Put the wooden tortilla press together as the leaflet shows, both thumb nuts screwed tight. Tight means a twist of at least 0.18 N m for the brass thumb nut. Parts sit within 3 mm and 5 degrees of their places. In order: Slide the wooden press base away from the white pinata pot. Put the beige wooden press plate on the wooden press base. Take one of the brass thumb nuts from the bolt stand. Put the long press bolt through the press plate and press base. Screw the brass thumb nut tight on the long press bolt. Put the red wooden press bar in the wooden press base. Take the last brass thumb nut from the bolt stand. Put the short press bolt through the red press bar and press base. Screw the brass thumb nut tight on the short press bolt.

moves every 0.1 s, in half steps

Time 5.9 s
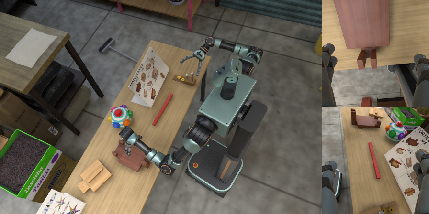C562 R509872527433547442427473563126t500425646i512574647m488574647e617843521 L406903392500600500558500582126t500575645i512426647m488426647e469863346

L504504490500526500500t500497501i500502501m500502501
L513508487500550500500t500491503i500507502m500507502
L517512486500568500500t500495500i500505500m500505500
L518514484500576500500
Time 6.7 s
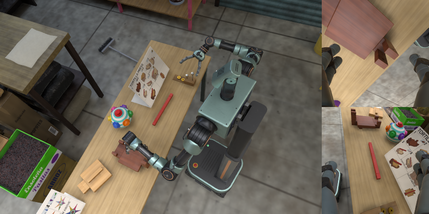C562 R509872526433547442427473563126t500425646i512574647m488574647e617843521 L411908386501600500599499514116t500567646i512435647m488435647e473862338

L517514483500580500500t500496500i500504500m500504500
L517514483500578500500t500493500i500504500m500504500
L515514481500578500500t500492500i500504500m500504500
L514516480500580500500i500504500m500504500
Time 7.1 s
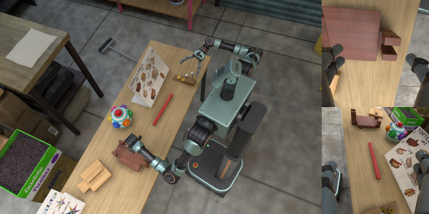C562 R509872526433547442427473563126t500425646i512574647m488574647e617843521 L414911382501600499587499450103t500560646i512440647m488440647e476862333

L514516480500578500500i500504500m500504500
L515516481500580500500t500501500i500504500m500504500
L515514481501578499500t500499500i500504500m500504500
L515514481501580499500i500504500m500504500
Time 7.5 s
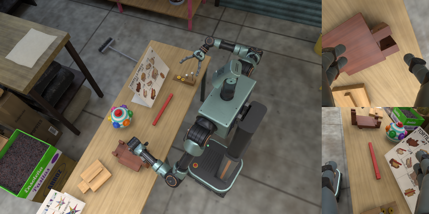C562 R509872526433547442427473563126t500425646i512574647m488574647e617844521 L417915379500600499552499415097t500557646i512444647m488444647e478860328

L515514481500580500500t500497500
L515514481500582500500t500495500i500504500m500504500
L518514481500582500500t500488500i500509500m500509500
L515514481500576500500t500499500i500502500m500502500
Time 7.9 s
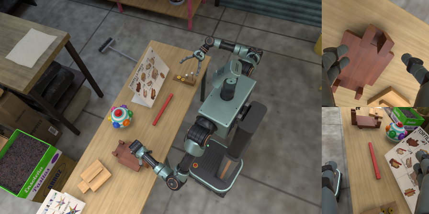C562 R509872526433547442427473563126t500425646i512574647m488574647e617844521 L420918375500600499496499400088t500553646i512448647m488448647e481858323

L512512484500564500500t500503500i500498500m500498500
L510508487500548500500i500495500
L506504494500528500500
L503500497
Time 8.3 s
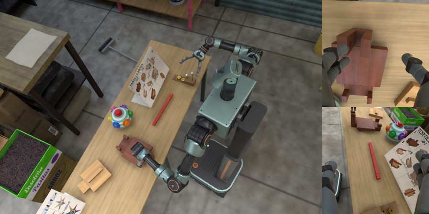C562 R509872526433547442427473563126t500425646i512574647m488574647e617844521 L422921372500600499454499411089t500554646i512448647m488448647e482857321

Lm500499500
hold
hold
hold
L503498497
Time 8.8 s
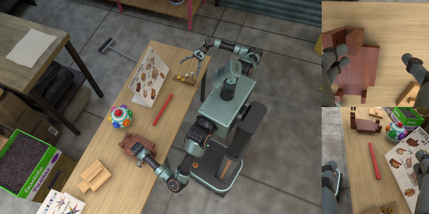C562 R509872526433547442427473563126t500425646i512574647m488574647e617844521 L422920372500600499454499411090t500554646i512447647m488447647e482857321

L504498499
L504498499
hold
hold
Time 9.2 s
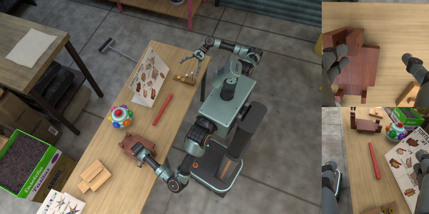C562 R509872526433547442427473563126t500425646i512574647m488574647e617844521 L422920372500600499454499411090t500554646i512447647m488447647e482857320

L517482528501504501500
L536466557501506501500
L546460573500508500500
L543464567500508500500
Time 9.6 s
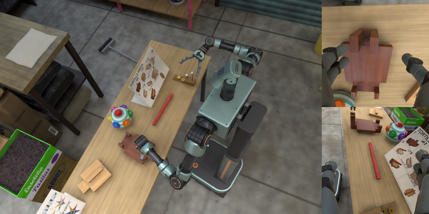C562 R509872526433547442427473563126t500425646i512574647m488574647e617844521 L429914383499600499450499414090t500554646i512447647m488447647e485862326

L528476543
L510490515
hold
hold
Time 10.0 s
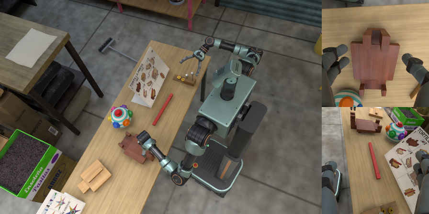C562 R509872527433547442427473563126t500425646i512574647m488574647e617844521 L431912388499600499449499414090t500554646i512447647m488447647e487866332

hold
hold
L504528499
L504556499
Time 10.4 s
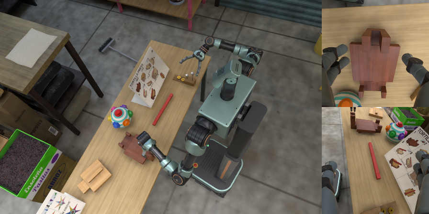C562 R509872526433547442427473563126t500425646i512574647m488574647e617844521 L432916387500600499449499414090t500554646i512447647m488447647e488867332

L503566497501500499500
L500560497
L500554497
L501548499
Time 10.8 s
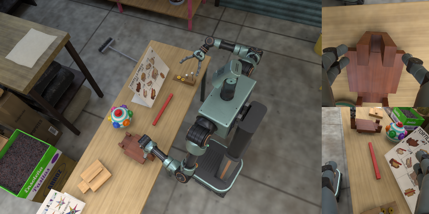C562 R509872526433547442427473563126t500425646i512574647m488574647e617844521 L431929387500600500449500414090t500554646i512447647m488447647e492870336

L503528497
hold
L501500499
Lt500496500i500504500m500504500
Lt500488500i500512500m500511500
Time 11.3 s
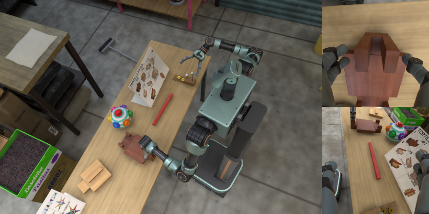C562 R509872526433547442427473563126t500425646i512574647m488574647e617844521 L432932387500600500449500414089t500554646i512448647m488448647e494871338

Lm500511500
Lt500491500i500512500m500512500
Li500512500m500512500
Lt500497500i500505500m500505500
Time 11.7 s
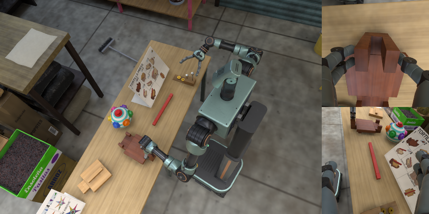C562 R509872526433547442427473563126t500425646i512574647m488574647e617844521 L432931387500600500449500414066t500543646i512460647m488460647e494871338

Lt500505500i500501500m500505500
Lt500492499i500510499m500510499
Lt500479496i500520496m500520496
Lt500468492i500527493m500527493
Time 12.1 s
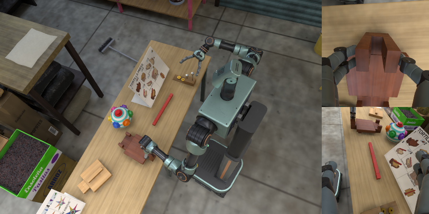C562 R509872527433547442427473563126t500425646i512574647m488574647e617844521 L432932388500600500449500414059t500541646i512465647m488465647e494871338

hold
Lt500468491i500528492m500528492
hold
hold
L500496489499504501500
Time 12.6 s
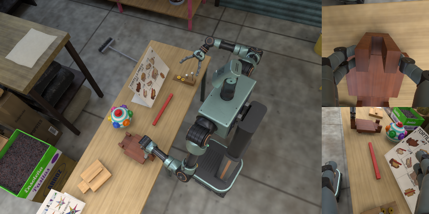C562 R509872527433547442427473563126t500425646i512574647m488574647e617844521 L432932388500600501449501414058t500540645i512465646m488465647e494871338

L500496480499508501500
L498498467499514501500
L496498455499518499500
L495498442497522500500
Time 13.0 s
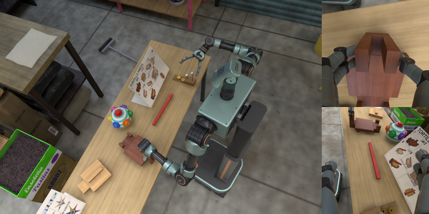C562 R509872527433547442427473563126t500425646i512574647m488574647e617843521 L431932382500600501441501419058t500540645i512465646m488465647e492868332

L495498436499524501500
L495498434499524501500
L495498431499524501500
L495498434499524501500
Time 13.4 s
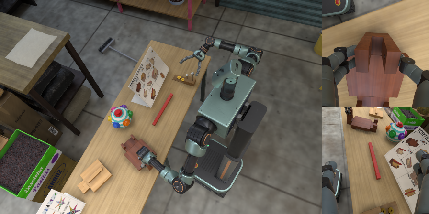C562 R509872527433547442427473563126t500425646i512574647m488574647e617843521 L429932368500600501427501432058t500540645i512465646m488465646e489859319

L496498435497522500500
L496496438497520500500
L496496443499516501500
L498496459499512501500
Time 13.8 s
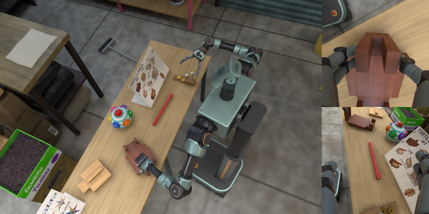C562 R509872526433547442427473563126t500425646i512574647m488574647e617843521 L428932359501600501419501441058t500540645i512465646m488465646e486849310

L500496472499508501500
L501496484
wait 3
Lt500484498i500514498m500514498
Lt500501500i500501500m500501500
Lt500502500i500499500m500499500
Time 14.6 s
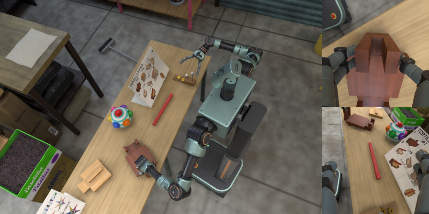C562 R509872526433547442427473563126t500425646i512574647m488574647e617843521 L427932355501600501417501444060t500541645i512465647m488465647e485845308

Lt500502500i500498500m500497500
Lt500503500i500497500m500497500
Lt500507500i500490500m500490500
Lt500509500i500488500m500489500
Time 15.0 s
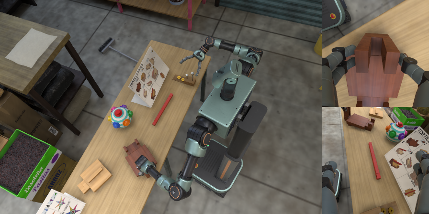C562 R509872526433547442427473563126t500425646i512574647m488574647e617844521 L427932355500600500417500444068t500546645i512460647m488460647e485845308

Lt500504500i500491500m500492500
Li500496500
hold
Lt500504500i500495500m500494500
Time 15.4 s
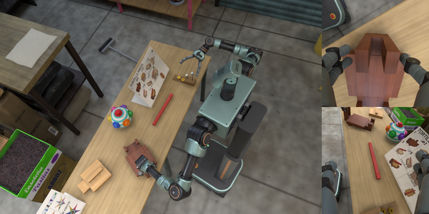C562 R509872526433547442427473563126t500425646i512574647m488574647e617844521 L427932355500600500417500444081t500550645i512452647m488452647e485845308

hold
L501482499
L501458499
L501440499
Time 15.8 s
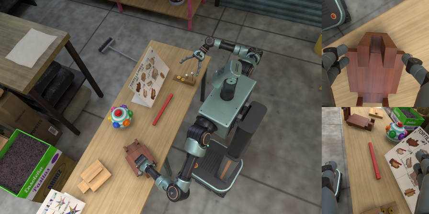C562 R509872526433547442427473563126t500425646i512574647m488574647e617844521 L427926355500600500417500444090t500554645i512447647m488447647e483841305

L501434499
L504450499
L503474500
L503492500
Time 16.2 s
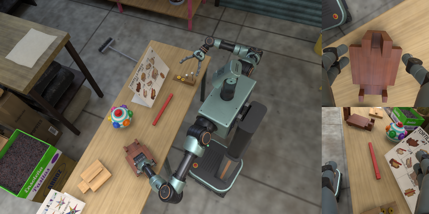C562 R509872526433547442427473563126t500425646i512574647m488574647e617844521 L427918355500600500417500444090t500554645i512447647m488447647e474824301

hold
hold
hold
B499502498
B497510492
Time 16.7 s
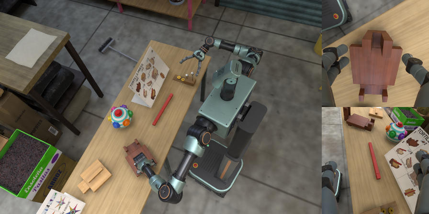C562 R509872526433547442427473563126t500425646i512574647m488574647e617844521 L427918355500600500417500444090t500554645i512447647m488447647e474823301

B494522484
B492534475
B489544467
B487552461
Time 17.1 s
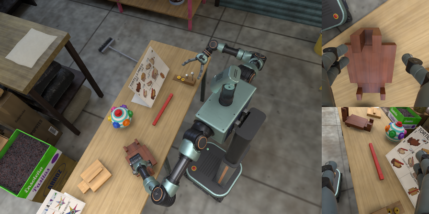C562 R512872520430546446431473567126t500425646i512574647m488574647e620843504 L421917353500600500414500449090t500554645i512447647m488447647e462823295

B486560456
B486564452
B485566450
B485564451
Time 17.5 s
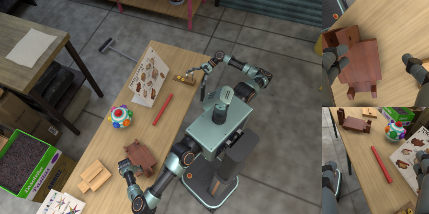C562 R517872498423547457441473576126t500425646i512574647m488574647e622844471 L403918347500600500407500462090t500554645i512447647m488447647e437823285

B486562453
B487558457
B488551462
B490543468
